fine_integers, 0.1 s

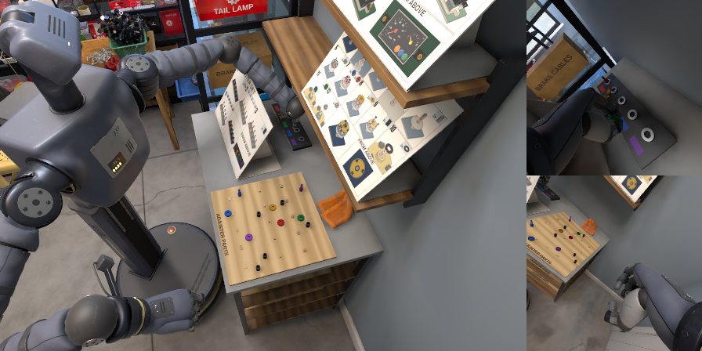R 441 -300 352, 0 0 -100, 76 64 0, 11, tips 17 28 107, 17 66 108, 6 43 74, -10 40 66, -21 39 60. L 467 578 83, 3 1 -100, 43 -90 0, 4, tips 16 -37 124, 24 -58 126, 6 -54 125, -10 -43 56, -22 -42 51. Base. Camera 662 -400 1082, -19 55 -81, 95 31 -1
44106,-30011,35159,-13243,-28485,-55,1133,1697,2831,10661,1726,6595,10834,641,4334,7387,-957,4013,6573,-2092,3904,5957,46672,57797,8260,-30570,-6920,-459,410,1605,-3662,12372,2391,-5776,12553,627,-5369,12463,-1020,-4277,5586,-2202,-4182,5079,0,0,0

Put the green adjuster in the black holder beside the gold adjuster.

44118,-30031,35166,-13243,-28485,-54,1163,1697,2837,10660,1711,6580,10823,639,4340,7308,-962,4004,6573,-2133,3905,5888,45374,62515,7345,-30112,-8636,-145,0,1627,-4631,12048,2234,-5133,12337,609,-4969,12280,-1036,-4299,5565,-2143,-4144,5106,6,0,4
